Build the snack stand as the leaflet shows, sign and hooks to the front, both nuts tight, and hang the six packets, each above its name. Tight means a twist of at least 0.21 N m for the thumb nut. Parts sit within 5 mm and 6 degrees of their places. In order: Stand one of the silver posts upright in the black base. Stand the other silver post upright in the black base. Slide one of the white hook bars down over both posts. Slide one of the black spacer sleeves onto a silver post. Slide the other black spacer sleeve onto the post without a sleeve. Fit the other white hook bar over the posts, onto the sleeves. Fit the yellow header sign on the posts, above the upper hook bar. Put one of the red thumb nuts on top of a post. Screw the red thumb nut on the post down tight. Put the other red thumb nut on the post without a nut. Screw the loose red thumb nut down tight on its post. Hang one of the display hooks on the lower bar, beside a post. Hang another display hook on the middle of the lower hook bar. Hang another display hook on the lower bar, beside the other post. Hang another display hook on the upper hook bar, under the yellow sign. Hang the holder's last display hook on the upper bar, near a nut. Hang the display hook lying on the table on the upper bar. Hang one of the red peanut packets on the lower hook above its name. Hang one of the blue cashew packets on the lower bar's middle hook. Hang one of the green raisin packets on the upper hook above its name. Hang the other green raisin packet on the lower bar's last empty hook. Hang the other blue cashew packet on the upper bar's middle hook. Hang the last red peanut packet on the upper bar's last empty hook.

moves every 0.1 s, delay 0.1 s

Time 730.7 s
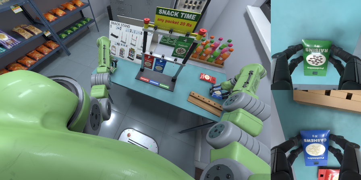C559 R661657328500600500410500543070t519455646i518541647m482542647r482456647e605585274 L446656400500600500458500409070t518545647i518459646m482458646r482544647e453603323

L509472490502505502500
L513477489503508504500
L515485488505511505500
L516492486506513506500
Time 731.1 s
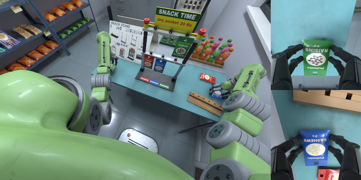C559 R661657328500600500410500543070t519455646i518541647m482542647r482456647e605585274 L450646397497600504451502413070t518545647i518459646m482458646r482544647e455602319

L517495485506514506500
L518496483506514506500
L518496483506514506500
L518496483506515507500
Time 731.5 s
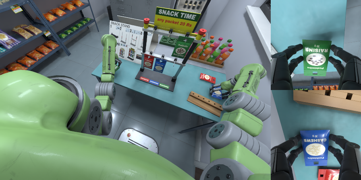C559 R661657328500600500410500543070t519455646i518541647m482542647r482456647e605585275 L456643391491598516435506424070t518545647i518459646m482458646r482544647e460609309

L518496483506515507500
L519497482507514506500
L519497482507514506500
L519497482506514506500
